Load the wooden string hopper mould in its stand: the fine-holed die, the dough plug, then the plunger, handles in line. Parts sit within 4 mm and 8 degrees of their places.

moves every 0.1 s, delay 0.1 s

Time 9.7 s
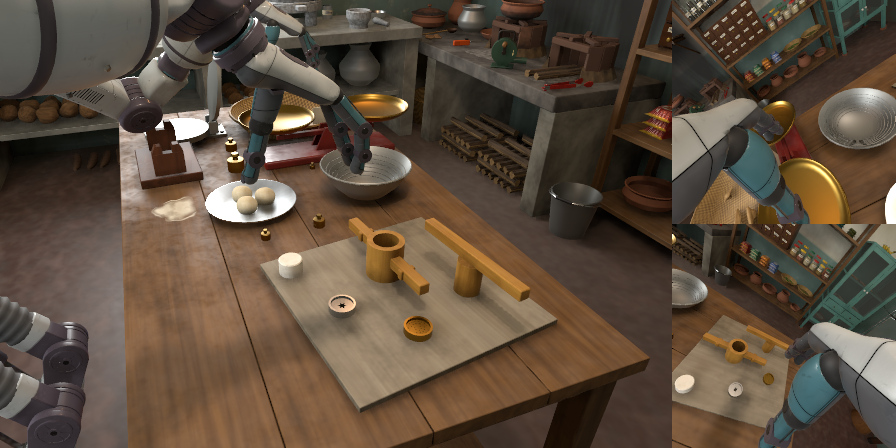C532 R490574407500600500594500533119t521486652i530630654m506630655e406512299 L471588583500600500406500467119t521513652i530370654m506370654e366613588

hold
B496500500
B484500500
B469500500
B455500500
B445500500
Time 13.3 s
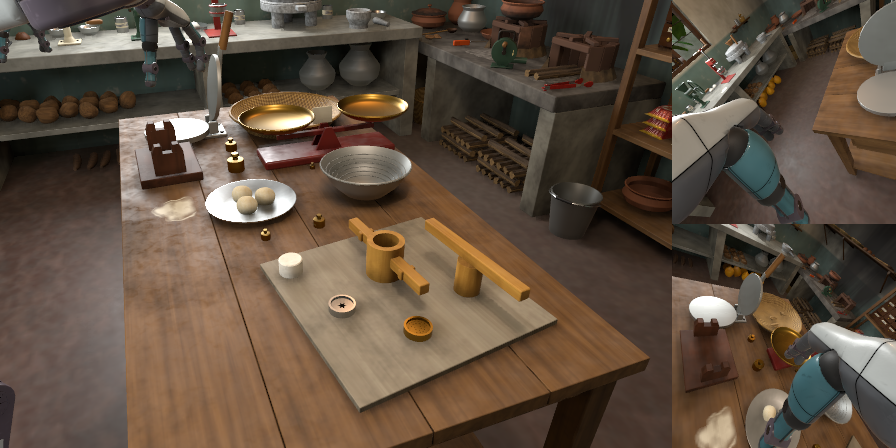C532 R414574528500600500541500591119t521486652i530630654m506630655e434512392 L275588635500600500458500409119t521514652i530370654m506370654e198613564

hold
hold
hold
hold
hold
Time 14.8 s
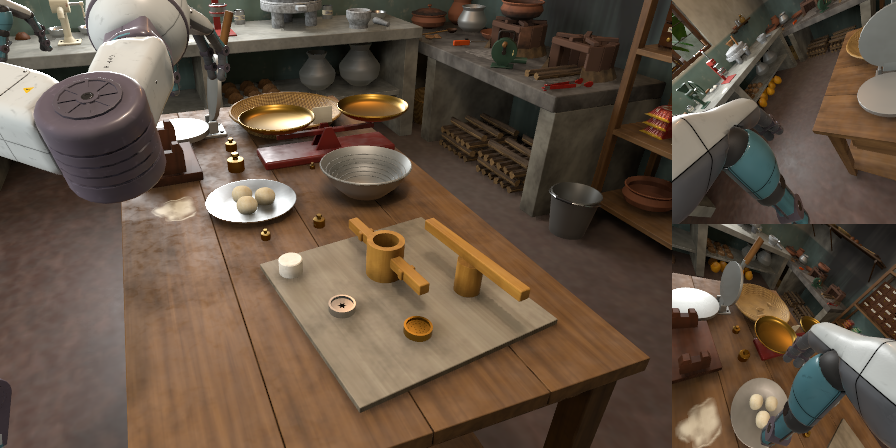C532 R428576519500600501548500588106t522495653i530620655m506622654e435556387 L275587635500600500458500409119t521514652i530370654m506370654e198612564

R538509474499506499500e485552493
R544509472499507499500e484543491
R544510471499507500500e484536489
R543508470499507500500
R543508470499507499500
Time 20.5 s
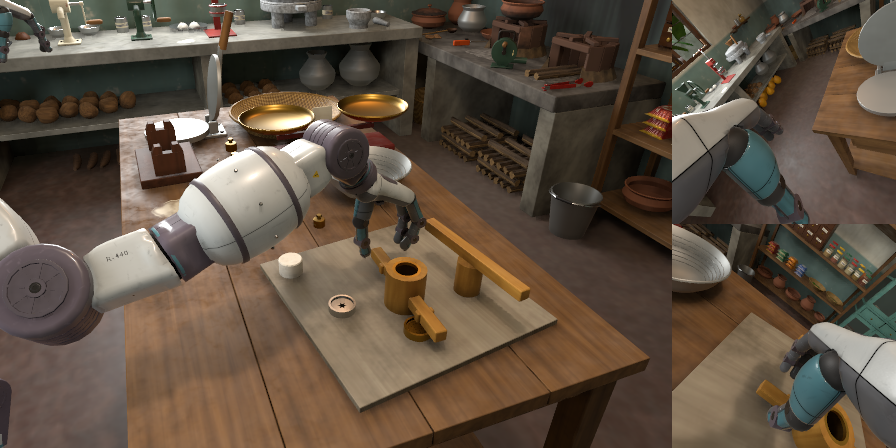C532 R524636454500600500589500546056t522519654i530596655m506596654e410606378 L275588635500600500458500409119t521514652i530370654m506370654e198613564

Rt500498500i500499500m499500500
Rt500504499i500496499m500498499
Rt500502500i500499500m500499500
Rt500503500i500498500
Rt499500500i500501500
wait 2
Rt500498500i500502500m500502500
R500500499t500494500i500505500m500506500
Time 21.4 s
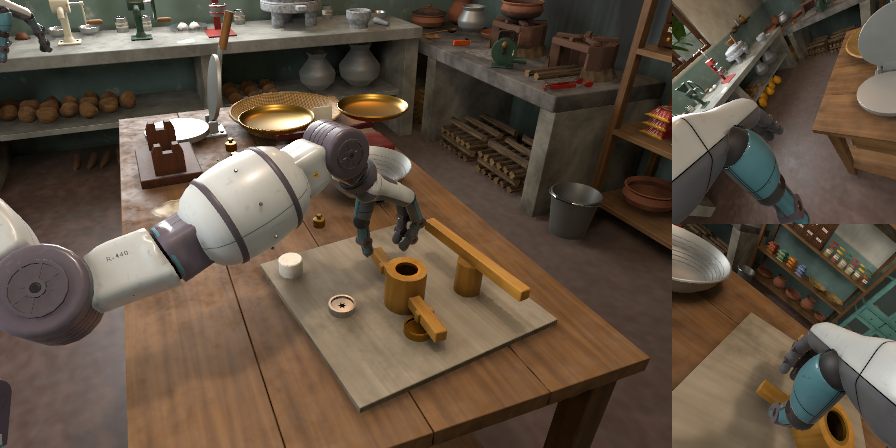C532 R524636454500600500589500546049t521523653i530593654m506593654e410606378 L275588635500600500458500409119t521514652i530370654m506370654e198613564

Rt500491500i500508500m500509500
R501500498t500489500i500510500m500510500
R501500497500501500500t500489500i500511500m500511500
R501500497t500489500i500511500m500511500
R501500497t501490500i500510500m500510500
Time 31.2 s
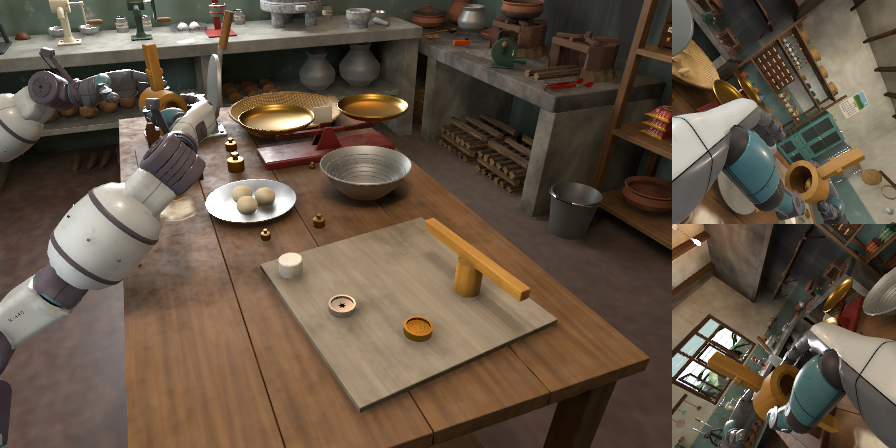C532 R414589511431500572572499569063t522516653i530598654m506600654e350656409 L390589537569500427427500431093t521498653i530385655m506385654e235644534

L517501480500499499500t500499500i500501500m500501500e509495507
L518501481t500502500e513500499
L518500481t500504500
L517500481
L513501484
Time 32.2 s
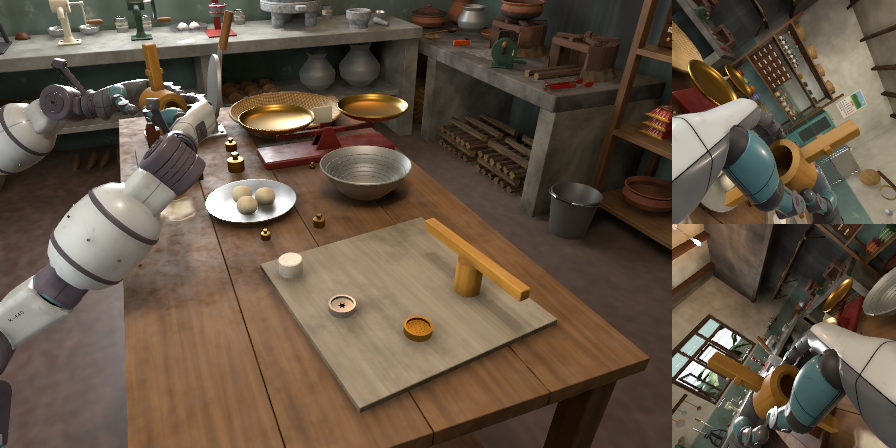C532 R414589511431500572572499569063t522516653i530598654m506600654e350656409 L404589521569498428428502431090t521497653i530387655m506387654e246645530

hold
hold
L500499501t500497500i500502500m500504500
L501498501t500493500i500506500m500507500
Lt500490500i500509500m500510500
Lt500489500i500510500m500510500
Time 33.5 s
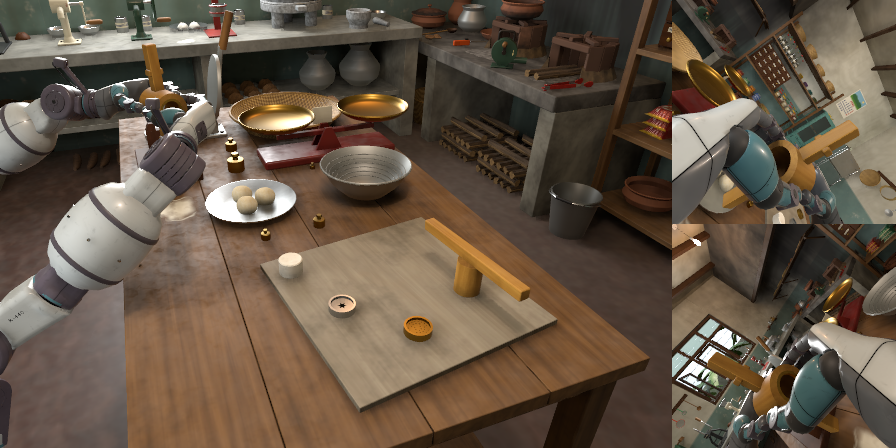C532 R414589511431500572572499569063t521516653i530598655m506600654e350656409 L405589521569498428428502431063t522484653i530401655m506400654e247645530

Lt502468494i499521497m500514497
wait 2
Rt501516498i500489499m500494499
Rt499500500i500499500m500499500
Rt500499500i500501500m500501500
hold
Rt501500500i500501500m500501500
Ri500501500m500501500
Rt500496500i500505500m500505500
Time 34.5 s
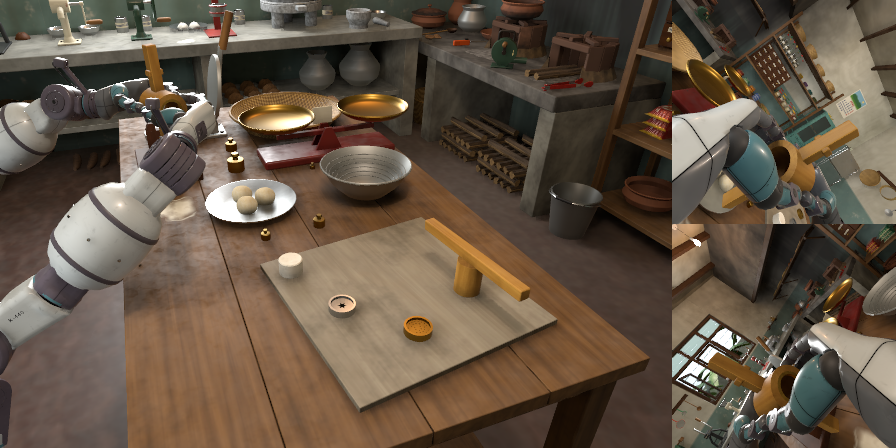C532 R414588511431500572572499569067t521513653i530601655m505602654e350656409 L405589521569498428428502431063t521484653i529402655m505401654e247645530

Rt500492500i500508500m501509500
Rt500491500i500510500m500511500
Rm500506500
Ri500503500m500501500
Rm500499500
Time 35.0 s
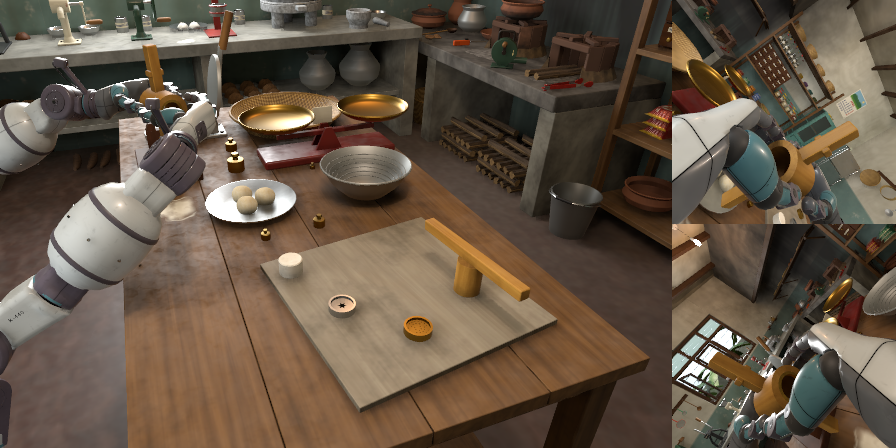C532 R414588511431500572572499569087t521504653i530612655m506612654e350656409 L405589521569498428428502431063t521484653i529402655m505401654e247645530

R501500499
R503500497
R506501494t500501500
R509501491
R512501488
R514501485
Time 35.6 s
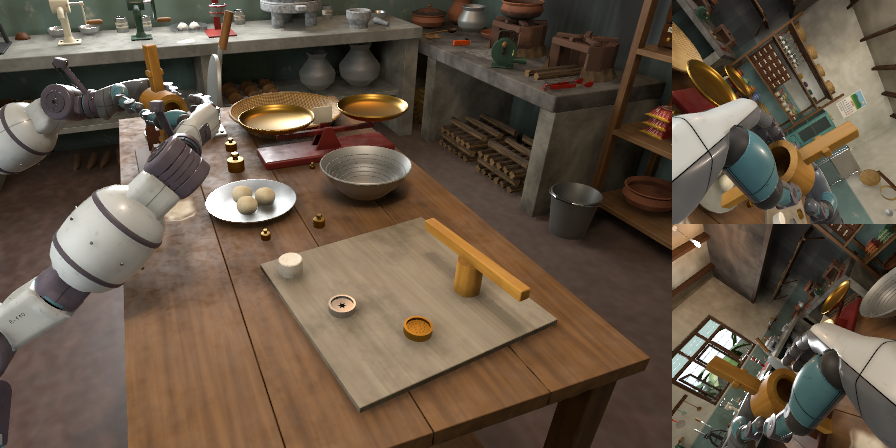C532 R417589508431500572572499569087t521504653i530612655m506612654e351656408 L405589521569498428428502431063t521484653i529402655m505401654e247645530

R515501485
R513500487
R509499491
L500500500
R500500499
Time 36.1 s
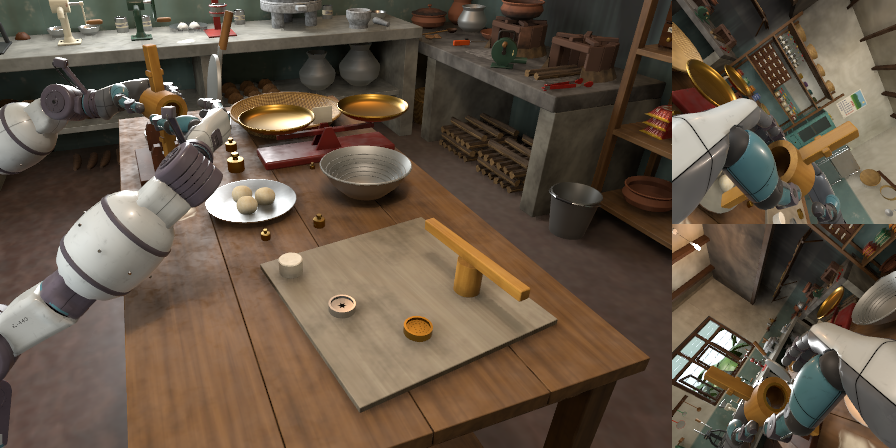C532 R423589502431500572572499569087t521504653i530612655m506612654e355654405 L405589521569498428428502431063t521484653i529402655m505401654e247645530

hold
hold
R503499498499501499500t500504500i500497500m500496500 L500499501501500501500
R506499496498501499500t500507500i500493500m500493500 L499499503502500501500
R509499492496501498500t500505500i500491500m500495500e511495493 L498499506504501502500
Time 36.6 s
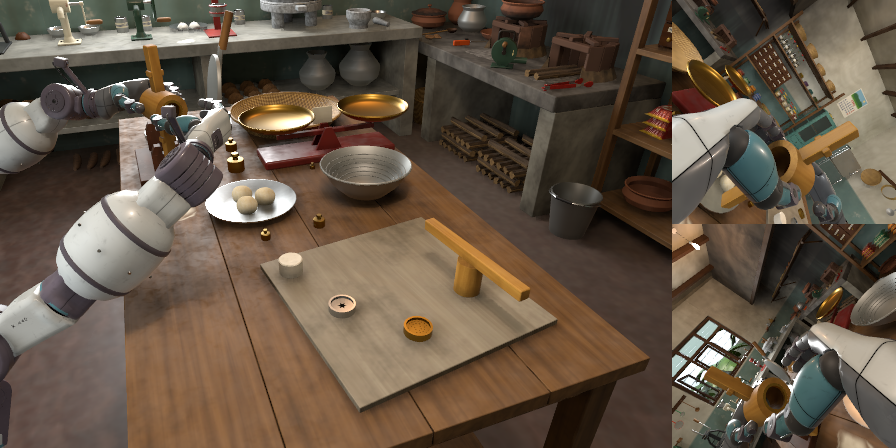C532 R424589501431501573573500569083t522506653i530610655m506609654e355654404 L405589521569500428428502431063t521484653i529402655m505401654e247645530

R512500489494501496500t500505500i500495500m500495500e514493489 L497500509505501504500
R517498485492502495500t500504500i500496500m500495500e520489483 L497498511507501505500
R521498482490503494500t500504500e525485478 L496497512509502506500
R526498478487503493500t500505500i500495500m500498500e529481474 L495496514511503507500
R528498476486503492500t499500500i500499500 L494497517512503508500
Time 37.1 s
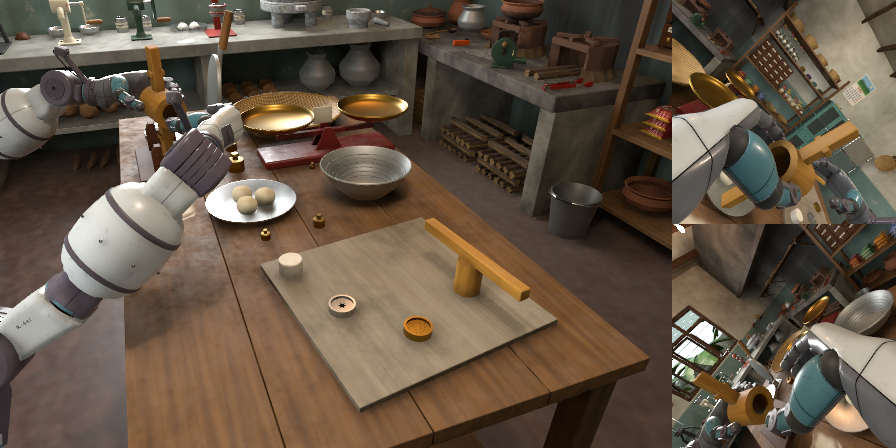C532 R433589494435517574575503566067t522514653i530601655m506602655e364649397 L403589526567514427426504433063t521484653i529402655m505401654e246639539

R529498476486504491500t500501500 L494497518513503508500
R529498476485504491500 L493498518513503509500
R529497476485504491500i500501500 L494497517513503509500
R528498475485504491500 L495497518513503509500
R527498476486504491500 L495497518513503508500
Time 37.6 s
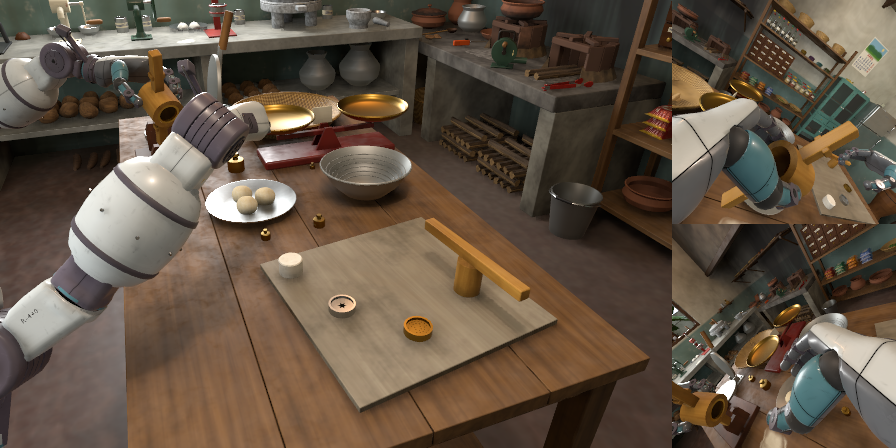C532 R448589481444545569580508559066t521515653i530601655m506601655e380636383 L400589535559541430422507438063t521484653i529402655m505401654e244625556

R527498477485503491500 L494497518513503508500
R528499477485504491500e521475483 L493498518513503509500t501468494i500520497m502513497
R529500476485504491500 L494496516513503509500
R530501475486504491500 L495497516513503509500
R530499476485504491500 L495497516513503509500
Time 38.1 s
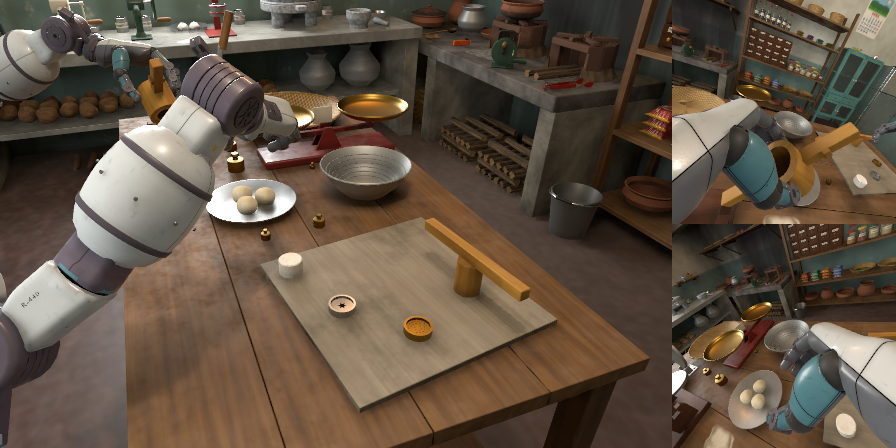C532 R464590468457570558585509552066t521515653i530601655m506601655e390623372 L396589545547564440417509444063t520484653i530402655m506401654e245610569

R530499478485504491500 L494498516513502509500
R530497480485504490500 L494497517513502508500
R530499480485503490500 L494497517513503508500
R530501479485504491500 L494497516513503509500e504468515
R530502478485504491500 L495498516513503509500
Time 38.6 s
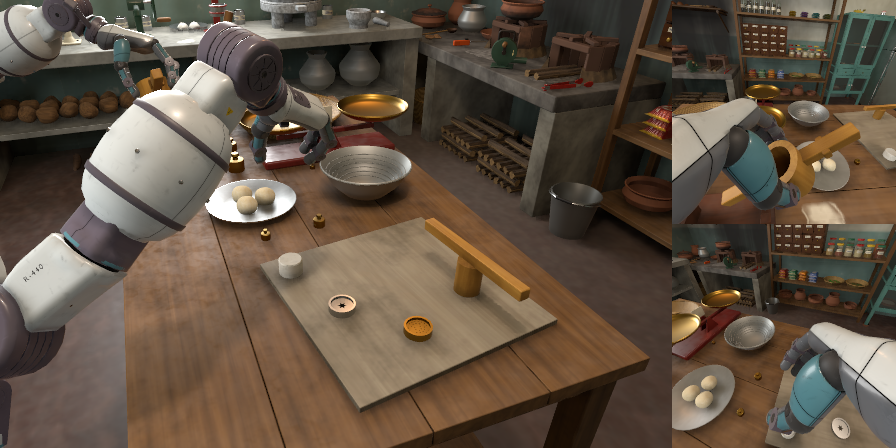C532 R481590455473588539589508544066t521515653i530601655m506601655e399609365 L393589554534583455414508450063t520484653i530402655m506400654e246596578

R530501477485504491500 L496498516513503509500t503468494
R530500477486504491500 L496499516513503509500
R531499476486504491500 L496499516513503509500
R529500476485504490500 L496499516513503509500
R528502477485503490500 L495499515513503508500
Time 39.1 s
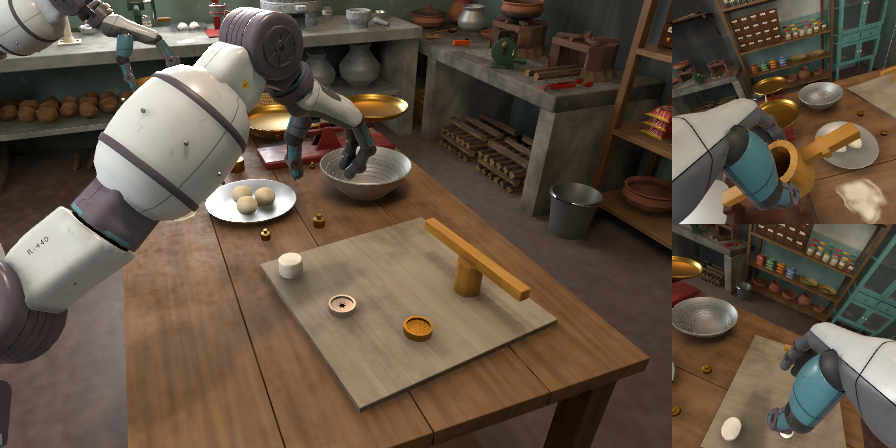C532 R498591442489598516593504536066t521515653i530601655m506601655e405598361 L390590563517595475410505456063t520484653i530402655m506401654e249582583

R529502478488503492500 L495500514513503508500
R531501478492502495500 L494502515513502509500t504468494
R532499478495501497500 L495503515512502508500
R531500477 L496505515510502506500
R529502476 L496506515506502504500
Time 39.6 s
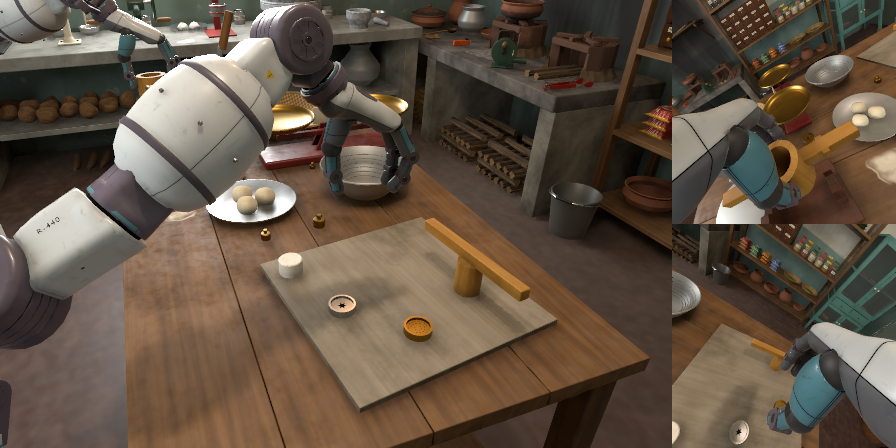C532 R514591429499600500595501532066t521515653i530601655m506601655e409590360 L386591572502600496408501461063t522484653i530402655m506401654e252571586

R528505475e503495500 L495507515
R528509476e503494500 L494510514e491502502
R527514477e503496501 L494514513e490504501
R525521481e501500502 L496515509
R521528485e499503501 L497518506
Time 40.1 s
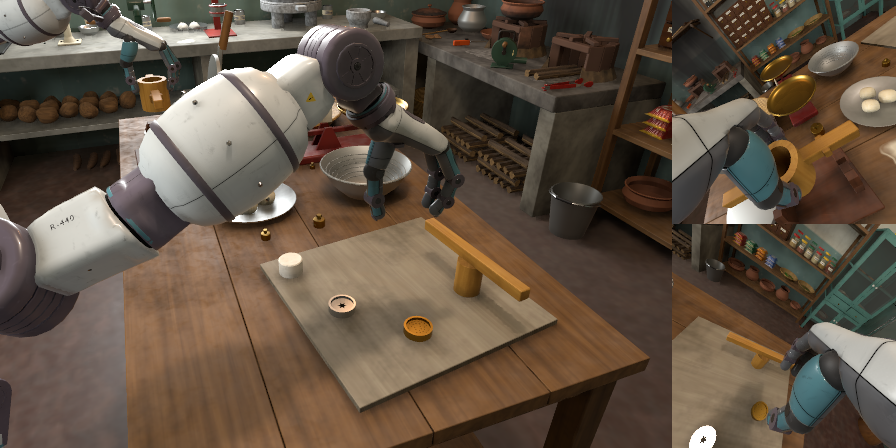C532 R529596417499600500595501532066t521515653i530601655m506601655e412587361 L383597580500600500407500463063t522484653i530402655m506401654e249571587

R515534490 L499518503
R509538493 L500518501
R504540496 L500518500
R501541497 L500518500
R499537499 L500516499
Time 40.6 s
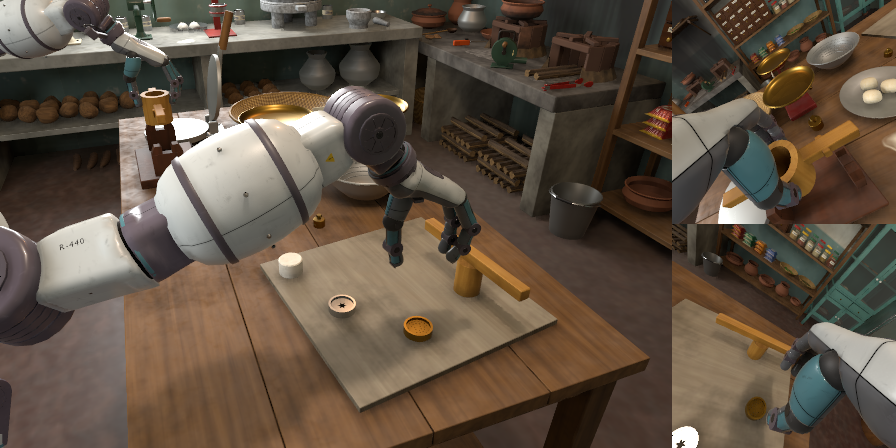C532 R535615413499600500595501532066t521515653i530601655m506601655e410590362 L383607581500600500407500463063t522484653i530402655m506401654e247576586

R499531500 L501514499
R499525500 L501511499
R500519500 L500508499
R500514499 L500506500
R500509499
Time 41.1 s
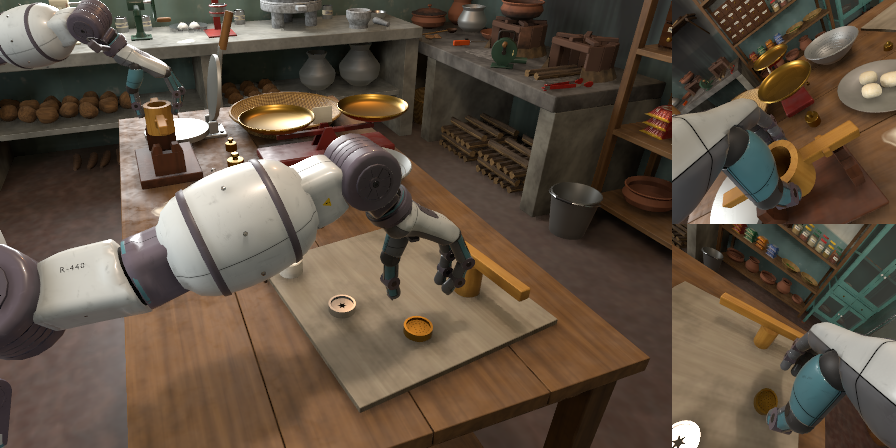C532 R534629412499600500595501532066t521515653i530601655m506601655e407596362 L383613580500600500407500463063t522484653i530402655m506401654e247580585

R499505499 L500501500
hold
R500500500
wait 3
L500502500
L500505500
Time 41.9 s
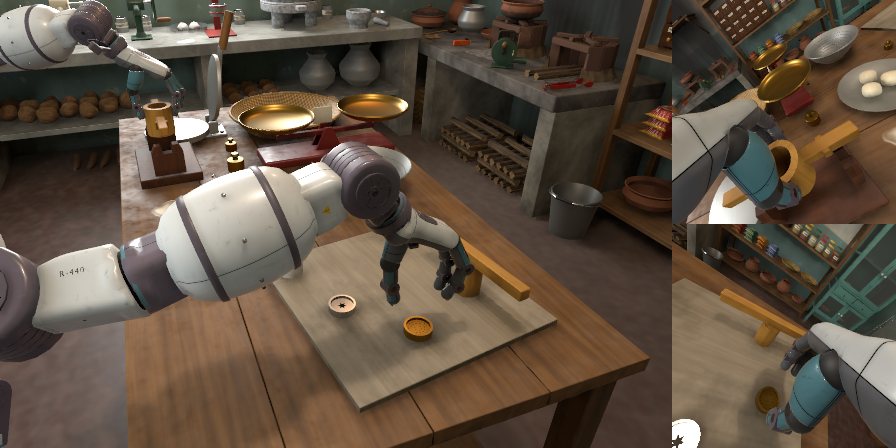C532 R534631412500600500595500532066t521515653i530601655m506601655e406597362 L383614581500600500407500463063t522484653i530402655m506401654e247581584

L499509500e498501500
L499511500
L499512500
L499512500
L500509500
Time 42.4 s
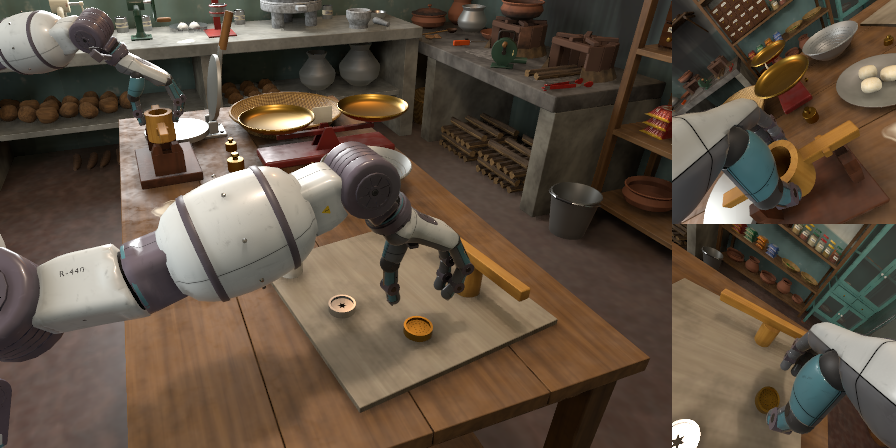C532 R534631412500600500595500532066t521515653i530601655m506601655e406597362 L383619580500600499407500463063t522484653i530402655m506401654e246582584

L500506499
L500503499
hold
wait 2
L501500500
hold
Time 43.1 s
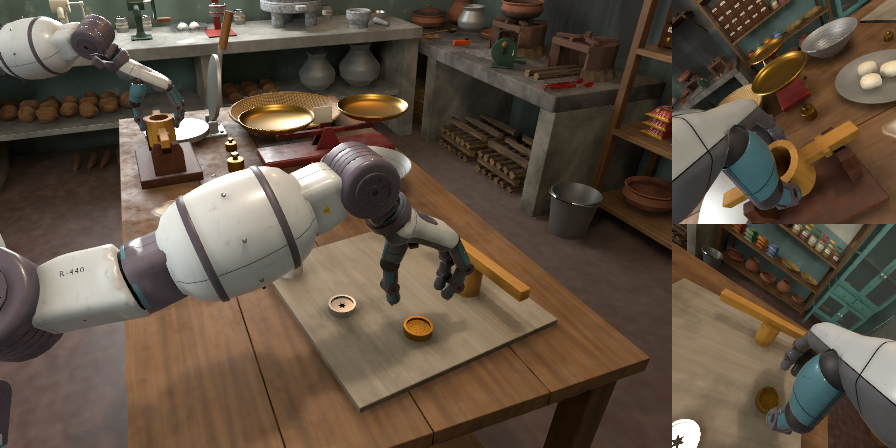C532 R534631412500600500595500532066t521515653i530601655m506601655e406597362 L383622580500600500407500463063t522484653i530402655m506401654e245584583

L501502500
L501503500
L500504500
L500503500
L499504500
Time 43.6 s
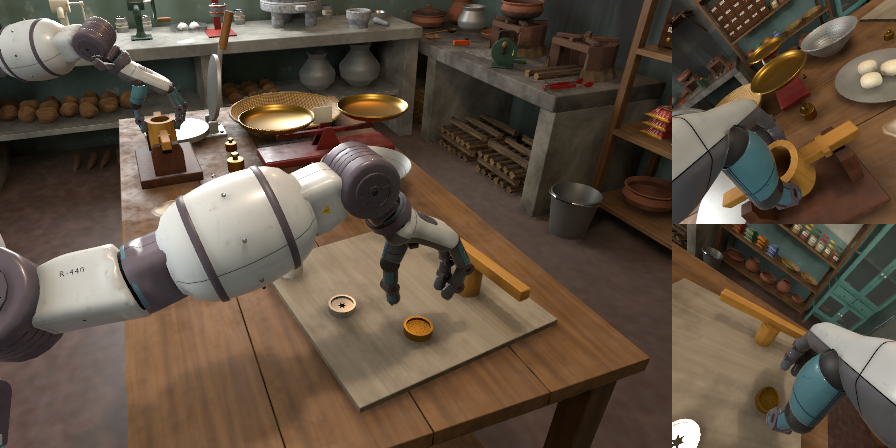C532 R534631412500600500595500532066t521515653i530601655m506601655e406597362 L384623580500600499407500463063t522484653i530402655m506401654e246585583

L500504500
L499505500
L500504500
L499503500
L499502499
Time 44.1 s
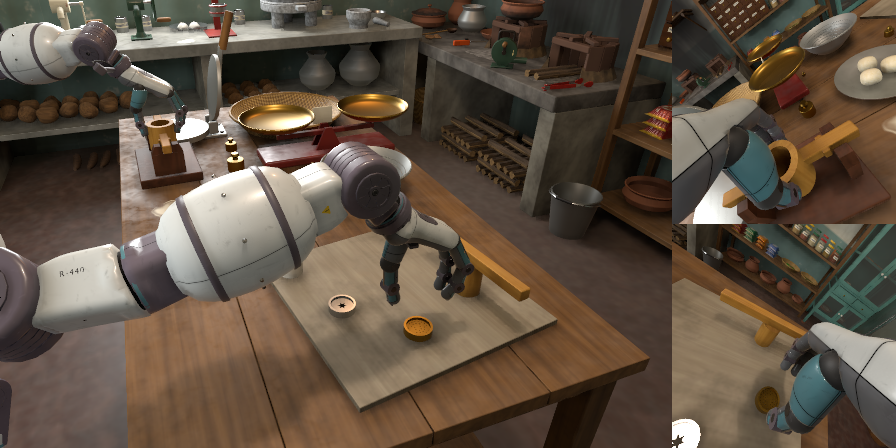C532 R534631412500600500595500532066t521515653i530601655m506601655e406597362 L383626581500600500407500463063t522484653i530402655m506401654e245586582

L499503499
hold
L500502500
hold
L500502500
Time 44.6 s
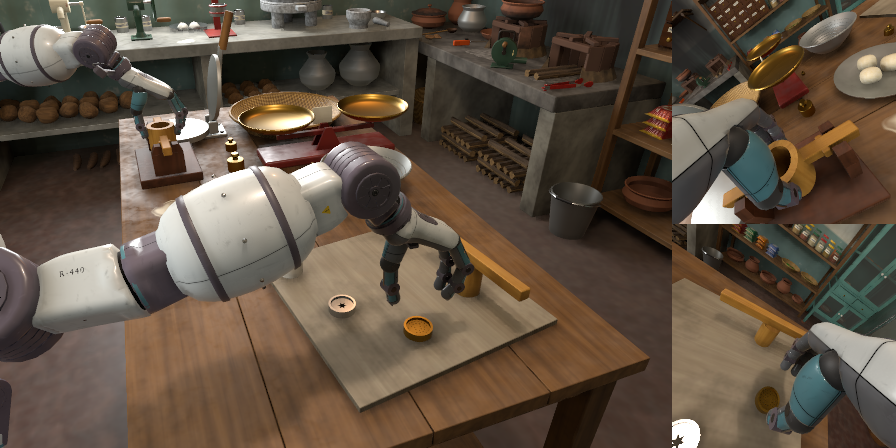C532 R534631412500600500595500532066t521515653i530601655m506601655e406597362 L383627580500600500407500462063t522484653i530402655m506401654e245587582

hold
L500502500
L501503500
L501504500
hold
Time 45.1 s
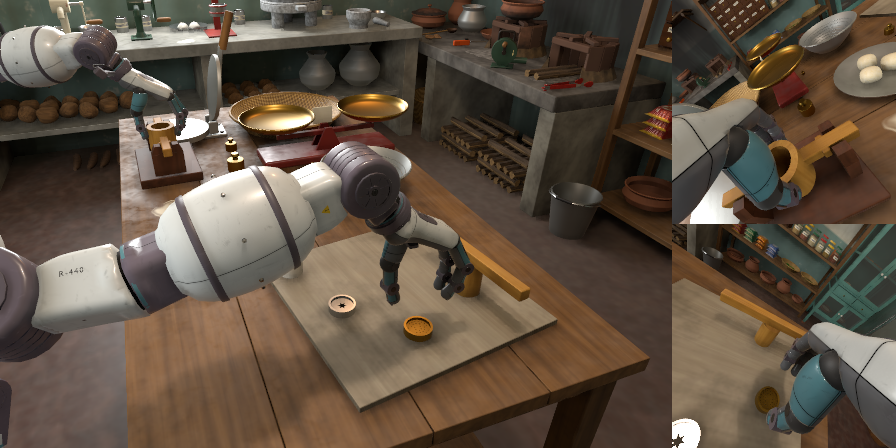C532 R534630412500600500595500532066t521515653i530601655m506601655e406597362 L383628580500600500407500462063t522485653i530402655m506401654e245587582

L500500500
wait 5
Lt501483498i499510499m500507499
Lt500499500i500501500m500501500
Lt500501500i500499500m500499500
hold
Lt501500500i500499500m500499500
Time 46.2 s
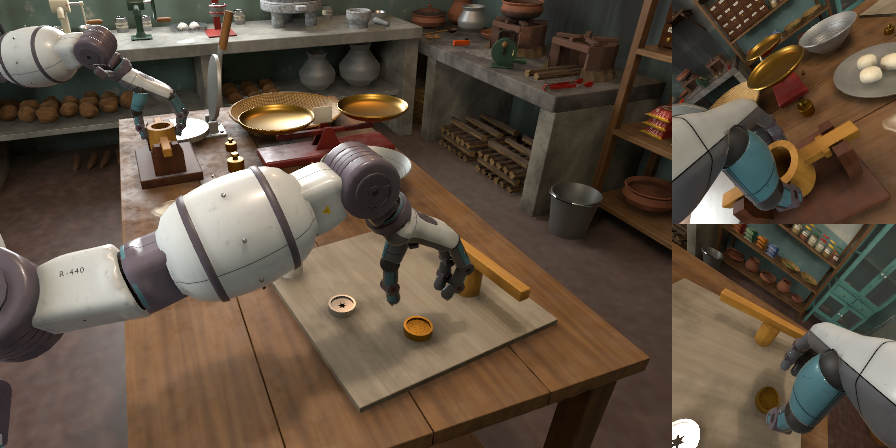C532 R534631412500600500595500532066t521515653i530601655m506601655e406597362 L383628580500600500407500463067t522487653i530400655m506399654e245588582

Lt500501500i500499500m500499500
Lt500504500i500495500m500495500
Lt499508500i500491500m500491500
Lt499509500i500490500m500490500
Li500492500m500492500
Li500496500m500497500
hold
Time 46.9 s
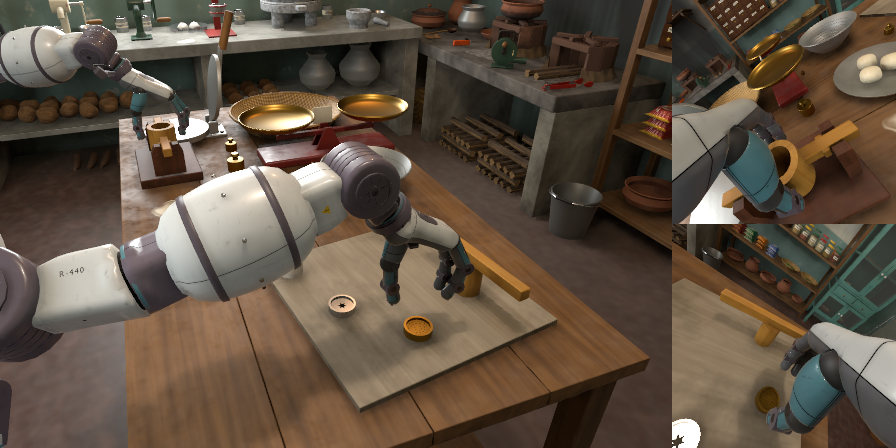C532 R534631412500600500595500532066t521515653i530601655m506601655e406597362 L383628580500600500407500463087t521496653i530388655m506388654e245588582

L500498500
L500493501
L500485500
L500477499
L500468499
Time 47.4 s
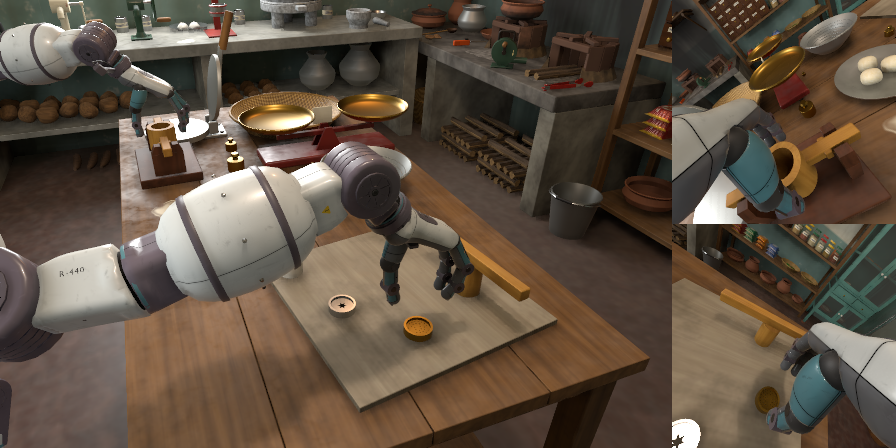C532 R534631412500600500595500532066t521515653i530601655m506601655e406597362 L383625581500600500407500462090t521497653i530387655m506387655e245586582

L499460501
L493459506500501500500e497477509
L484463514500504500500e486477510
L475472523500507500500
L469484529499509500500
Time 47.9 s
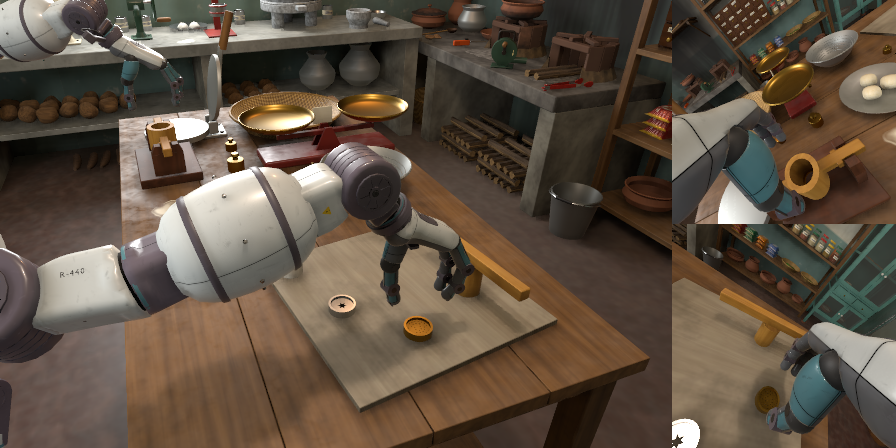C532 R535631412499600500595501532066t521515653i530601655m506601655e406597362 L380606583500600500406500465090t521497653i530387655m506387655e244577586

L468495533499509500500
L469499534500509500500
L470500535500508500500
L470499535499508501500e474494501
L470499534499509501500e476494501
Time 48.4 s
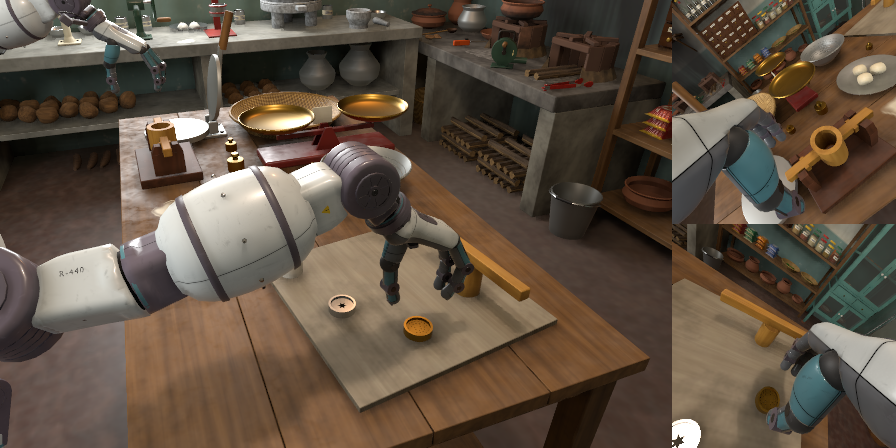C532 R534631412500600500595500532066t521515653i530601655m506601655e406597362 L364601599501600500402501480090t521497653i530387655m506387655e228574588

L469498534500509500500e478495500
L469501532500508500500e479498499
L469499532500508500500
L468500531500508500500
L468499531500509500500
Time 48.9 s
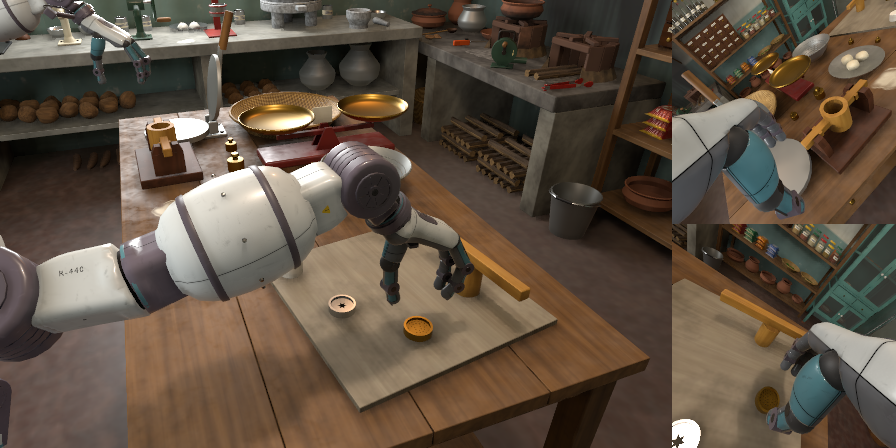C532 R534631412500600500595500532066t521515653i530601655m506601655e406597362 L348601617500600500400500496090t521497653i530387655m506387655e216572588

L469499528500508501500
L474498524500506501500
L481499518500505501500
L487500514
L493500508500502500500
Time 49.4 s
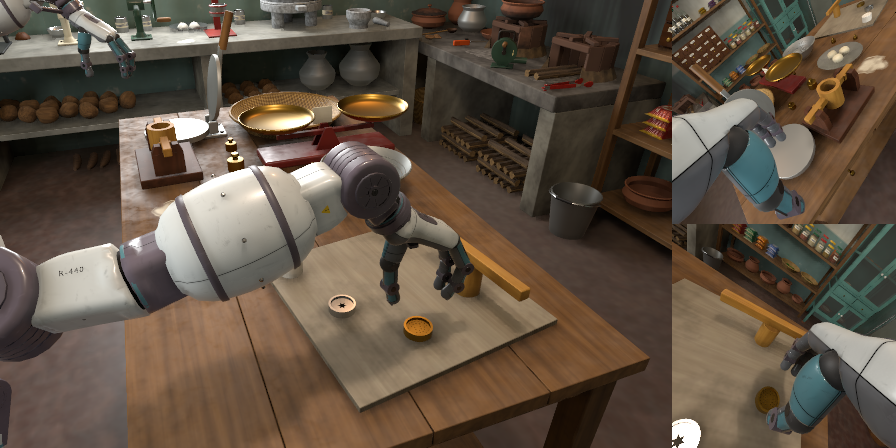C532 R534630412500600500595500532066t521515653i530601655m506601655e406597362 L333601630500600500400500509090t521497653i530387655m506387655e210572587

L497500503
hold
hold
R500502500t500503500i500497500m500496500
R501505500t500504500i500498500m500499500
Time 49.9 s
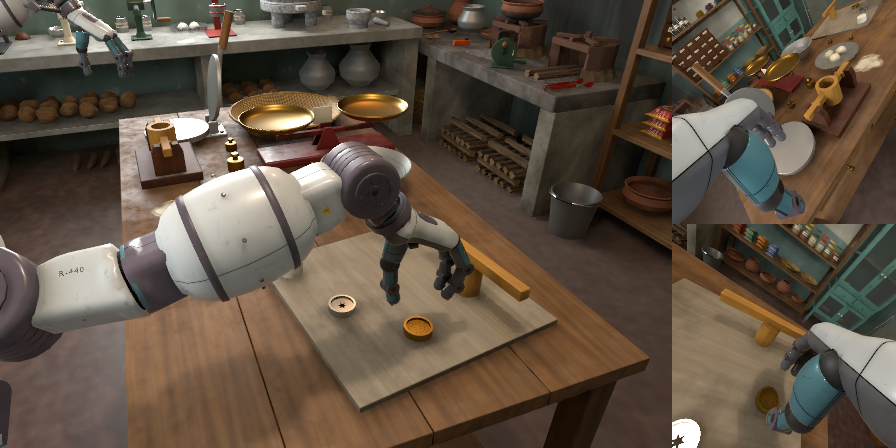C532 R534631412500600500595500532065t521515653i530601655m506601655e406597362 L332601632500600500401500511090t521497653i530387655m506387655e210572587

R501509500t500511499i500493499m500497499
R501512500t500501500i500498500m500498500
R501516500t500505500i500496500m500496500
R501520500t500496500i500502500m500499500
R499522500t500497500
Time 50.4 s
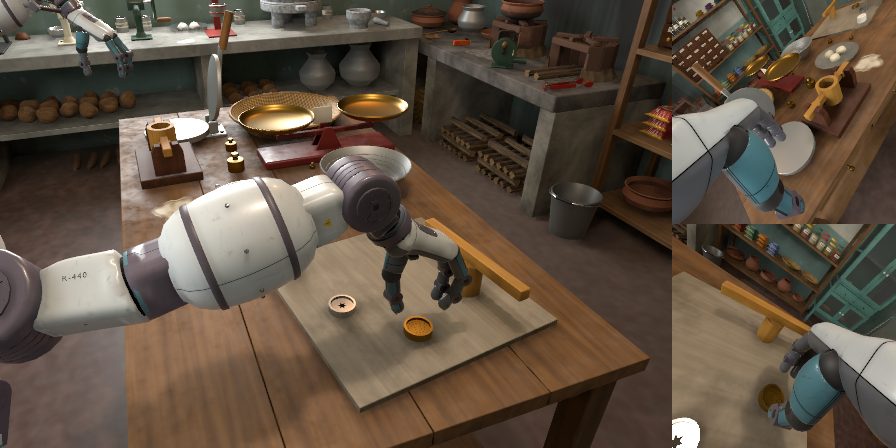C532 R535637412499600500595501532053t522522653i530595654m506596654e406598363 L332601632500600500401500511090t521497653i530387655m506387655e210572587

R499521500i500502500m500501500
R498518501
R499516501
R500511501
R500507500
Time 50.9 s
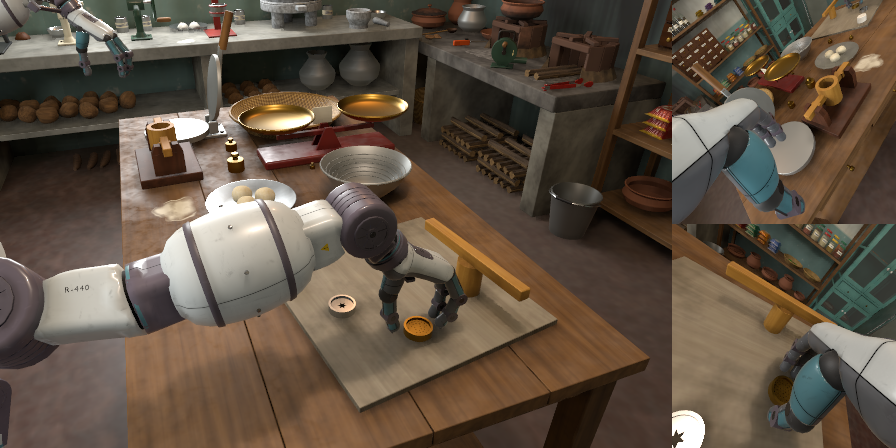C532 R534647413499600500595501532058t521519653i530597654m506597654e404602364 L332601632500600500401500511090t521497653i530387655m506387655e210572587

R500503500
hold
hold
R501500500t500502500i500499500m500499500
Rt500506500i500495500m500495500
R501500499t500509500i500492500m500492500
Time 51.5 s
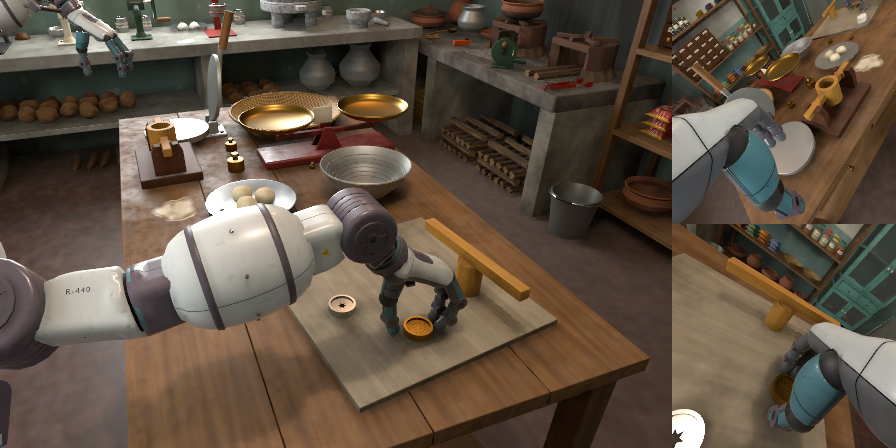C532 R535648413500600500595501532056t521520653i530597654m506597654e404602364 L332601632500600500401500511090t521497653i530387655m506387655e210572587

R500500499t500511500i500490500m500490500
Rt500510500i500489500m500489500
Rt500498500i500499500m500499500
Rt500504499i500499499m500500499
Rt501511497i500497498m500499498
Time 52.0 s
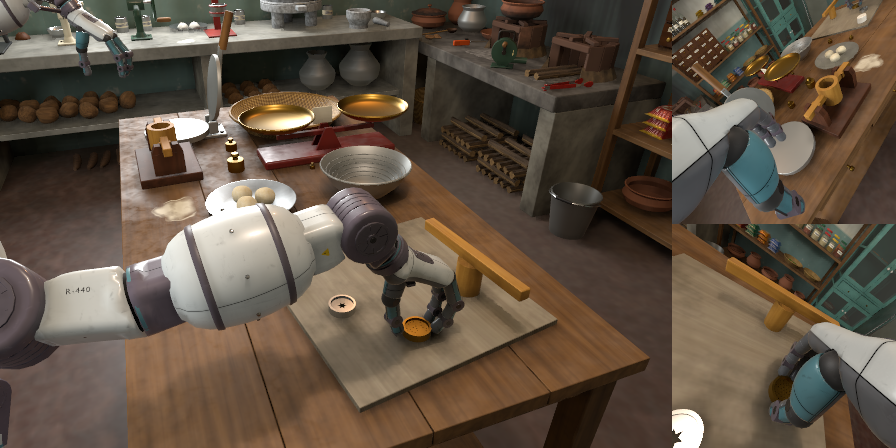C532 R535648412500600500595500532043t521525654i530588655m506589655e404602364 L332601632500600500401500511090t521497653i530387655m506387655e210572587

Rt501515497i500493498m500497498
Rt501513498m500496499
Ri500491499m500494499
hold
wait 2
R501496500
